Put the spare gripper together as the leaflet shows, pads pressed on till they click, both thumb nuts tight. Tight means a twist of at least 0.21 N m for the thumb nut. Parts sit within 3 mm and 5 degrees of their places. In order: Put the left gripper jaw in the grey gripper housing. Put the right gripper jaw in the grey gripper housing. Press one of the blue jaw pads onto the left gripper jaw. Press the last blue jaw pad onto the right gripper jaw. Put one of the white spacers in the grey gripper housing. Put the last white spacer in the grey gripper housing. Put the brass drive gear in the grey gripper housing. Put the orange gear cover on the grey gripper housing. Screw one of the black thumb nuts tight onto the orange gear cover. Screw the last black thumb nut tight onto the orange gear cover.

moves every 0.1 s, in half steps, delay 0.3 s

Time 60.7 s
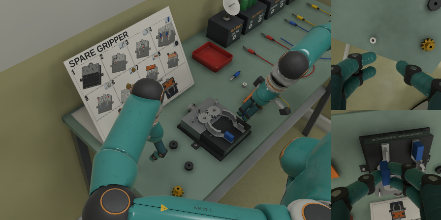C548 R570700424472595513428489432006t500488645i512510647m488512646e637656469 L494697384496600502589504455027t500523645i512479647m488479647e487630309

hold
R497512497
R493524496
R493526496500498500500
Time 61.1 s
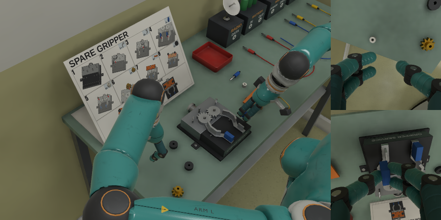C548 R570700424472595513428489432006t500488645i512510647m488512646e637656469 L494697383496600502589504455027t500523645i512479647m488479647e487630309

R497520497
R500512497
R500504497500500503500
R500500500
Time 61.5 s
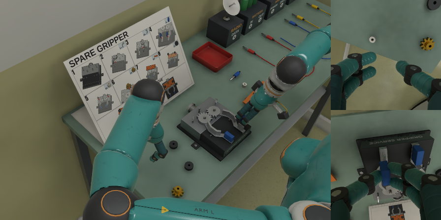C548 R569703423472595513428489431006t500488645i512510647m488512646e637658468 L494697383496600502589504455027t500523645i512479647m488479647e487630308

R501500501500500500500
R500500500500500500500
R497504500499502504500
R496510501497504508500
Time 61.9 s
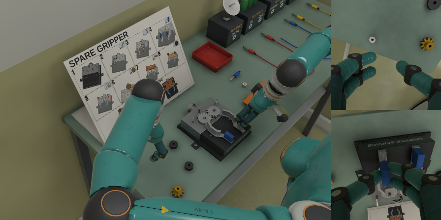C548 R569705423471595513429488431006t500488645i512510647m488512646e637660468 L495697383496600502589504455027t500523645i512479647m488479647e487630308

R499516501498502507500
R501516501
R500510500
R500504500
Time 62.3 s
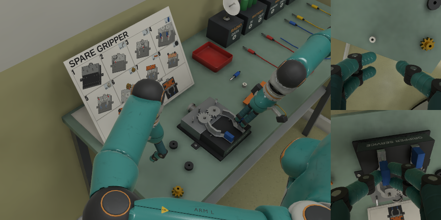C548 R568706423469594513428485432006t500488645i512510647m488512646e639661468 L494697383496600502589504455027t500523645i512479647m488479647e487630308

hold
hold
R500506500
R500514500501500501500
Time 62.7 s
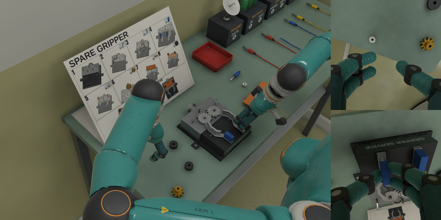C548 R568708423468594512428484432006t500488645i512510647m488512646e640662468 L494697383496600502589504455027t500523645i512479647m488479647e487630308

R500514500
R500512500
R500510500
R500510500
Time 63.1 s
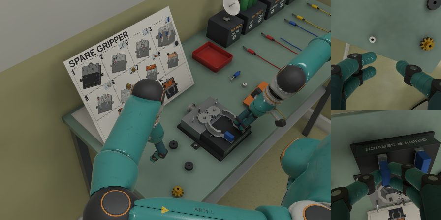C548 R568710423467594513428484432006t500488645i512510647m488512646e640663468 L494697383496600502589504455027t500523645i512479647m488479647e487630308

R501508501500498500500
R503510503
R503508503500498500500
hold
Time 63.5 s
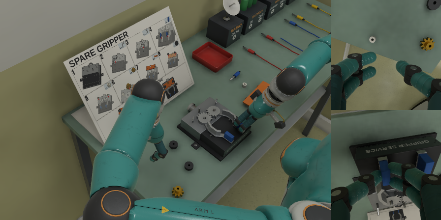C548 R568712423467593513428484432006t500488645i512510647m488512646e641664468 L495697383496600502589504455027t500523645i512479647m488479647e487630308

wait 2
Rt500510496i500490496m500492497
Rt500499500i500499500m500499500
Rt500498500i500501500m500501500
Rt500497500i500502500m500502500
Rt500497500i500503500m500503500
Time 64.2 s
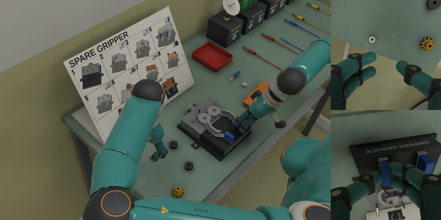C548 R569712423466593512429483431007t500488645i512511647m488513646e642664468 L495697383496600502589504455027t500523645i512479647m488479647e487630308

Rt500492500i500509500m500508500
hold
Rm500504500
hold
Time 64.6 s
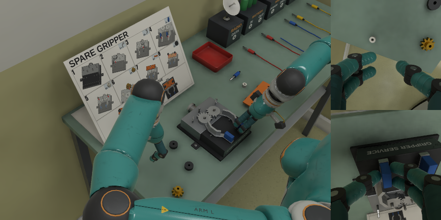C548 R569713423466593512429484431014t500484645i512514647m488516647e642665468 L495697383496600502589504455027t500523645i512479647m488479647e487630308

hold
R500488500t500499501 L494510503
R500466500 L486528508
R504450518493514498500 L478548515
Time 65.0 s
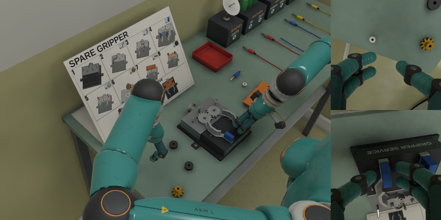C548 R569713423466593513429484431026t500478645i512522647m488521647e642665468 L494697383496600502589504455027t500523645i512479647m488479647e487630308

R510448551483542497500 L471562522
R517464581476566495500 L471560522
R522490601472582494500 L478546518
R525508609473592492500 L486528511
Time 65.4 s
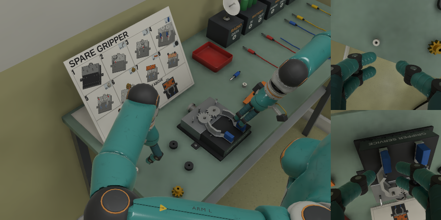C548 R569705426468594512424482438028t500477646i512522647m488521647e642661469 L491704385497600502589504455027t500523645i512479647m488479647e486633310

R522518612475596491500
R519522612478594491500
R521526611480594491500
R522528606486594491500
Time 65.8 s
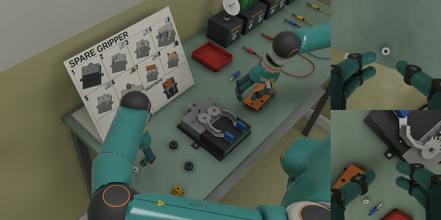C548 R575703448480597509402480500028t500477646i512522647m488521647e655657470 L487713389496600502589504455027t500523645i512479647m488479647e486639315

R522530604490590490500
R518524588492576491500e493500501
R513518562496554493500
R508510534499532496500
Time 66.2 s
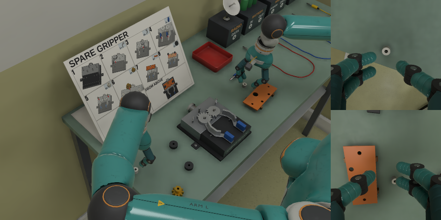C548 R580709472492600505425490566028t500477646i512522647m488521647e659657469 L487713389496600502589504455027t500523645i512479647m488479647e486639315

R503506511
R500502503
hold
R500500500
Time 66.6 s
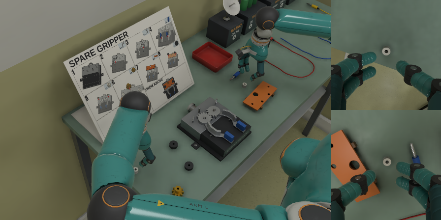C548 R582712483498600503453496588028t500477646i512522647m488521647e658658469 L487713389496600502589504455027t500523645i512479647m488479647e486639315

L500510500
L501528501
L504542501
L506548503
L503546500
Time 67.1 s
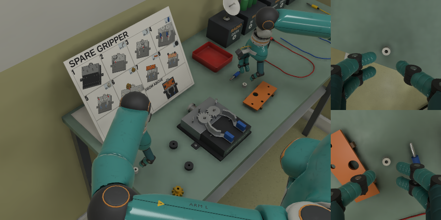C548 R582712484498600503453496588028t500477646i512522647m488521647e657658469 L487713389496600502589504455027t500523645i512479647m488479647e486639315

L501538501
L500526500
R500500500500502500500
L500502500
